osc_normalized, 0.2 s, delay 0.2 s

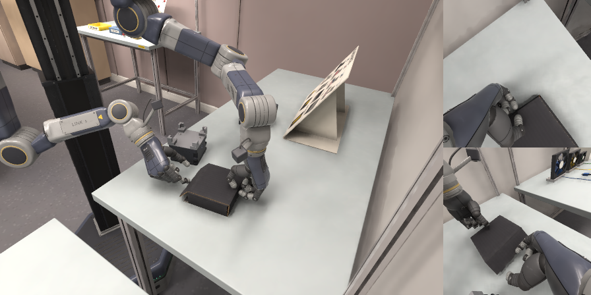R 394 178 33, 22 70 -68, 85 -47 -21, 27, tips 15 17 125, 16 76 125, 6 43 74, -10 40 66, -21 39 60. L 534 250 36, -49 -31 -81, -69 -43 58, 4, tips 17 -33 107, 18 -60 108, 7 -43 74, -10 -41 66, -22 -39 59. Base. Camera 904 -73 527, -65 48 -58, 58 82 3

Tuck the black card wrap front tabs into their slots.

[0.027, 0.009, -0.003, -0.002, 0.002, 0.012, 0.42, 0.000, 0.000, 0.000, 0.000, 0.000, 0.000, 0.000, 0.000, 0.000, 0.000, 0.000, 0.000, 0.000, 0.000, 0.000, 0.000, 0.000, 0.000, 0.000, 0.000, 0.000, 0.98, 0.000, 0.000, 0.000, 0.000, 0.000, 0.000, 0.000, 0.000, 0.000, 0.000, 0.000, 0.000, 0.000, 0.000, 0.000, 0.000, 0.000, 0.000]
